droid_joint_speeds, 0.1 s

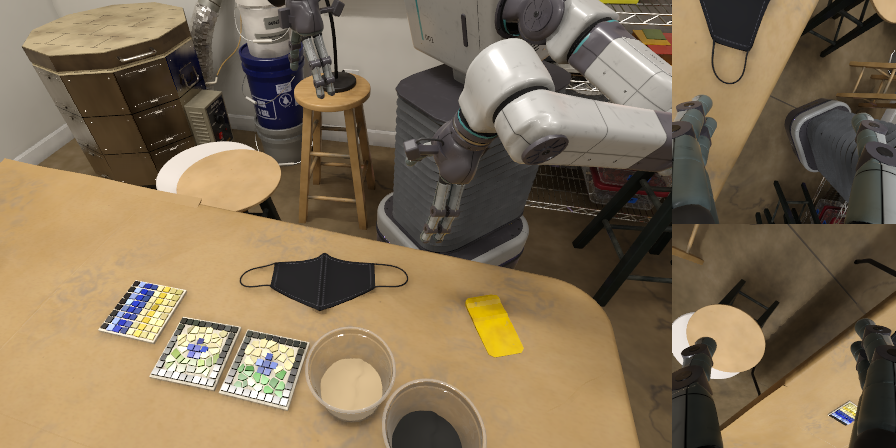R joints 124 13 -83 98 106 -98 -3, 563 57 964, 0 0 -100, 0 100 0, 126, tips 0 -75 146, 12 74 147, -12 74 147. L joints 31 75 4 102 -82 97 -94, 534 410 882, 12 -36 -92, -35 -89 31, 126, tips 0 75 145, 12 -74 147, -12 -74 147. Torso joints 108. Camera 883 789 1310, -32 -64 -70, -88 48 -5

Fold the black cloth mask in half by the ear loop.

[0.00, 0.00, 0.00, 0.00, 0.00, 0.00, 0.00, 0.00, 0.000, 0.000, 0.000, 0.000, 0.000, 0.000, 0.000, 0.000, 0.000, 0.95, 0.02, -1.05, -0.18, -0.03, -0.07, -0.16, 0.00, 0.000, 0.000, 0.000, 0.000, 0.000, 0.000, 0.000, 0.000, 0.000, -0.002]
